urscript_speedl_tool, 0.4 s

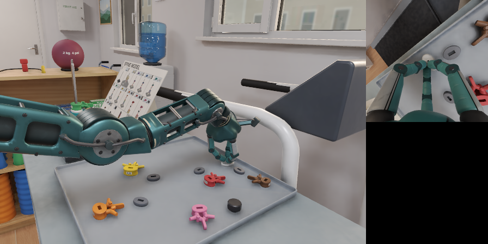R 148 341 709, 21 94 28, -49 35 -80, 3, tips 0 -11 152, 9 5 152, -7 4 152. Base. Camera 1231, 1 31 95, 100 -4 0

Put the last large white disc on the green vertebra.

speedl(in_tool([-0.044, 0.018, -0.007, -0.13, -0.07, -0.16]), a=5)
rq_move(241)
set_thumb([0.000, 0.000, 0.000])
set_index([0.003, 0.002, 0.002])
set_middle([-0.004, 0.002, 0.000])
set_base([0.000, 0.000, 0.000])
